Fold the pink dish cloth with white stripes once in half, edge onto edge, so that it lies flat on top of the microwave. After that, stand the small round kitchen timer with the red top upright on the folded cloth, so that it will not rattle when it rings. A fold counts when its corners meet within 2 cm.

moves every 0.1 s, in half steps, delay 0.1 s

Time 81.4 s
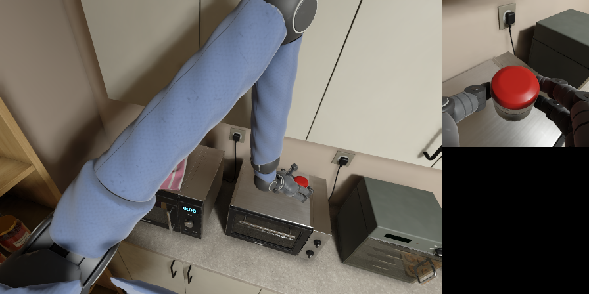C540 R591674407573555541549500413053t500459676i515534678m485536678e522512363

R402458493e423468541
R399464503e417476552
R399468513e406486568
R401476525499502498500e398498584
R400484534
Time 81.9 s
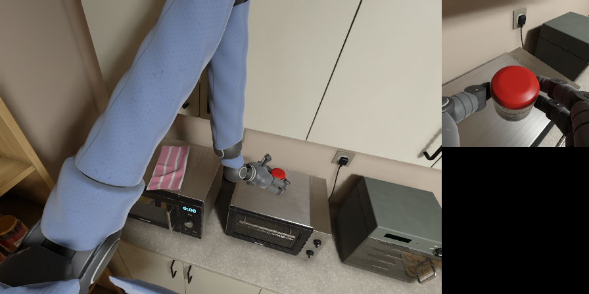C540 R564665408573555541549500413053t500459676i515534678m485536678e499501374

R402490542
R404494546
R407498549502498499500
R410502550e431526555
R411506549500496500500
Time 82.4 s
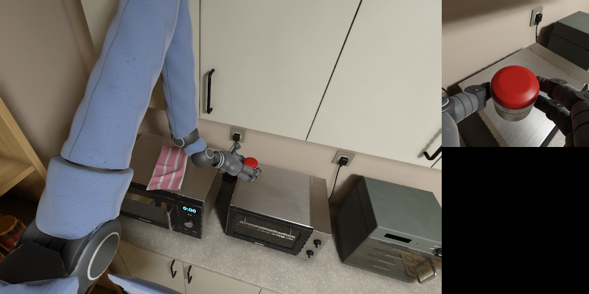C540 R537664421573555541549500413053t500459676i515534678m485536678e470503394

R412508551500494500500
R413508553502494499500
R413510553502494499500
R412512551500494500500
R411512549500492500500
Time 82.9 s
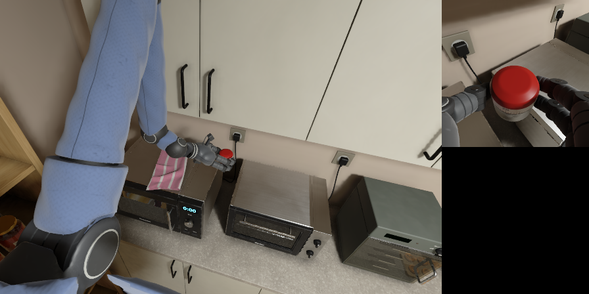C540 R512667437571555544553500415053t500459676i515534678m485536678e454508404

R412510545502490499500
R411510543502490499500
R409510542501492502500
R408510540501492502500
R409510535502492499500
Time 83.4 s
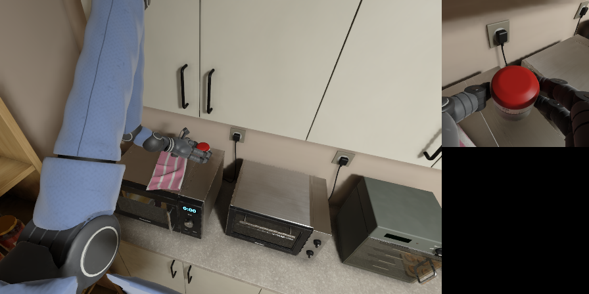C540 R486670450568555549559500419053t500459676i515534678m485536678e444514410

R405510532502492499500
R403510531500492500500
R403514527e461536527
R410522528e456546531
R418532532503502501500e460556536
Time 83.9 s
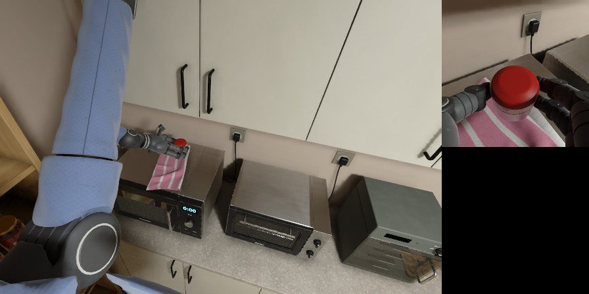C540 R459675460566554552563499422053t500459676i515534678m485536678e433522417

R434540530e467562538
R452546526501504502500e473564537
R470544517e468554529
R486538509e454536515
R497526499e457522505
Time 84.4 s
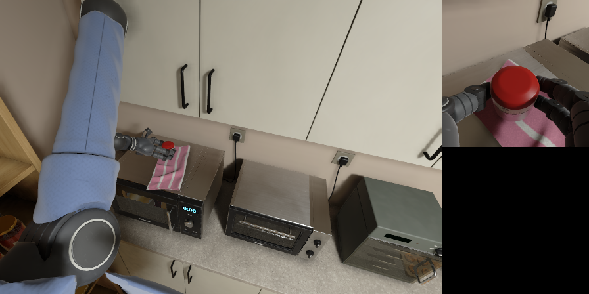C540 R445687467567554550560500420053t500459676i515534678m485536678e421536425

R499510498e480512503
hold
hold
hold
hold
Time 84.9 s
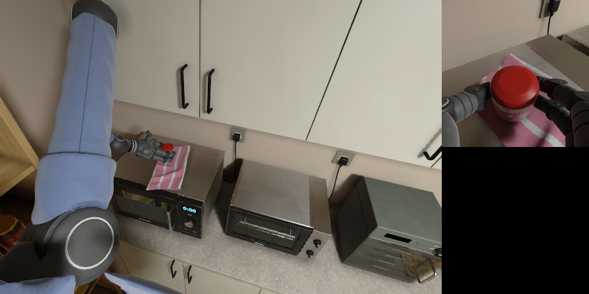C540 R445690468567554551560500420053t500459676i515534678m485536678e415538425

R501496496
R502496495
R504496494
hold
hold
hold
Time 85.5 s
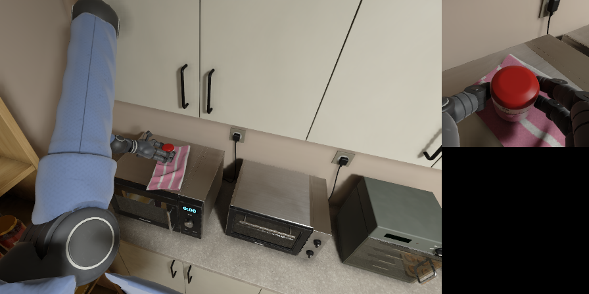C540 R445690467567555551560500420053t500459676i515534678m485536678e416538425

R501498497
R501502497e481510501
R501506497e467508497
R501506496e467508497
R501504496e477510500
R502504495
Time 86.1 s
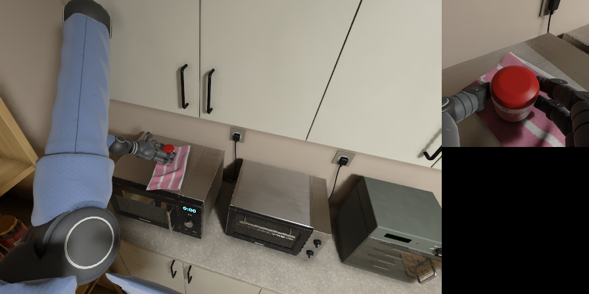C540 R445692468567554551561500420053t500459676i515534678m485536678e410538424

R503506497
R503506497
R501504497
R501496497
hold
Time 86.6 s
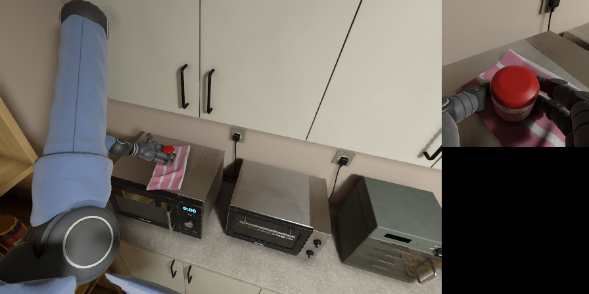C540 R445693468567554551560500420053t500459676i515534678m485536678e408540425

hold
R501496496
R501496496
hold
Rt500520495i500484496m500484496
Rt500505499i500496499m500496499
Rt500499500i500501500m500501500
Rt500498500i500502500m500502500
Rt500497500i500503500m500503500
Rt500495500i500507500m500506500
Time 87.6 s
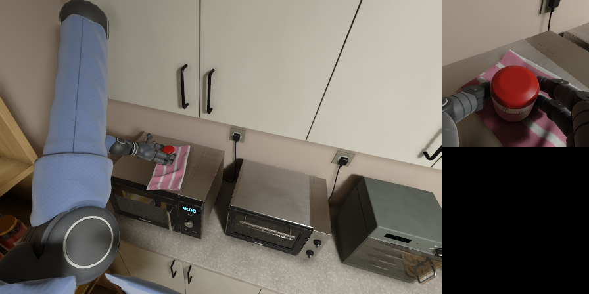C540 R445693468567555551560500420058t500457676i515536678m485538678e408539424

Rt500487500i500517500m500514500
Rt500490500i500514500m500512500
Rt500495500
hold
R498494494
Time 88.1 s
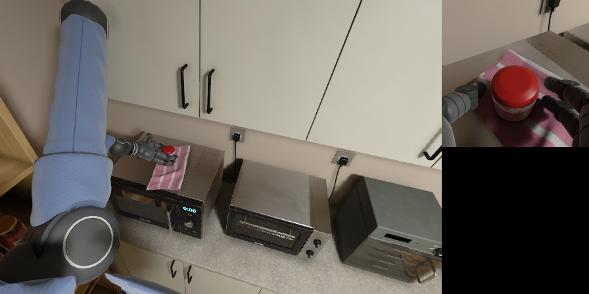C540 R445693468567555551560500420083t500446676i515551678m485551678e408539425

R490484489
R478470480
R468456471
R465446464
R469438456499500498500
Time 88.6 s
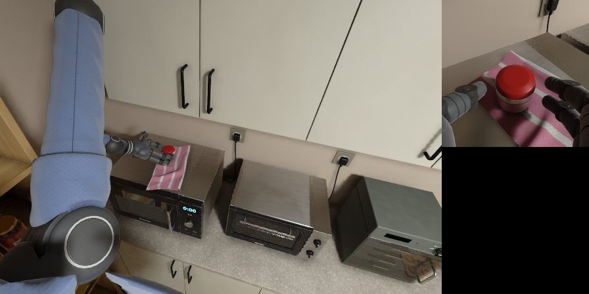C540 R440687464566555551561501421084t500446676i515552678m485552678e407534421

R475436454499498498500
R484442455500496500500e494454466
R489448457498496501500
R493456462497498499500
R496466472499498498500
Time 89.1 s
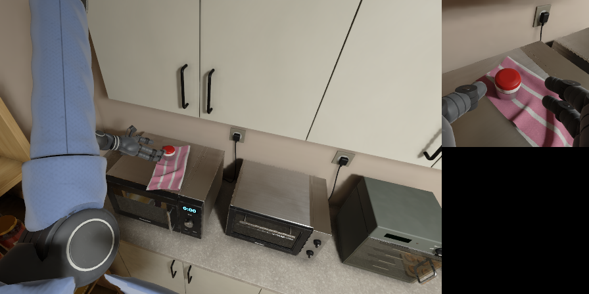C540 R433672453565555553563500422084t500446676i515552678m485552678e405520411

R497482486
R500494494
hold
hold
hold
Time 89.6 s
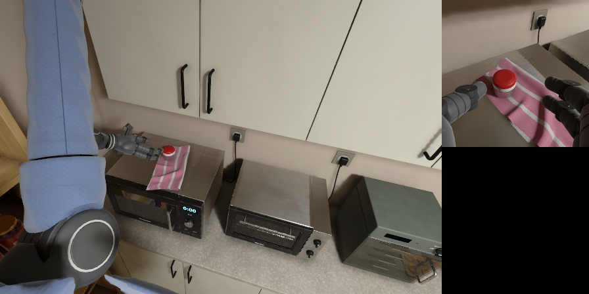C540 R432668449565555553564499423084t500446676i515552678m485552678e405516408

hold
hold
hold
hold
hold
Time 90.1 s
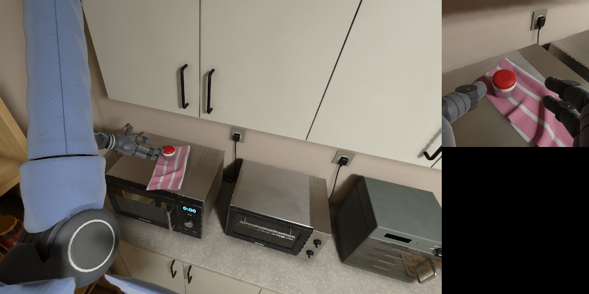C540 R432668449565555553564499423084t500446676i515552678m485552678e405516408

hold
hold
hold
hold
hold
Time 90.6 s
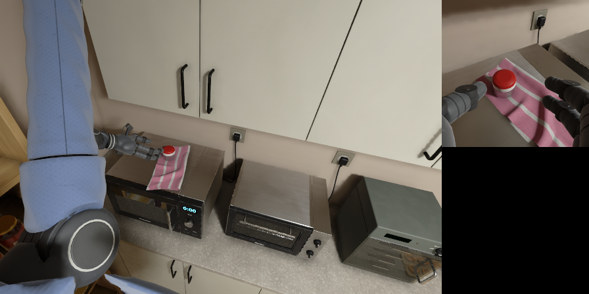C540 R432668449565555553564499423084t500446676i515552678m485552678e405516408

done
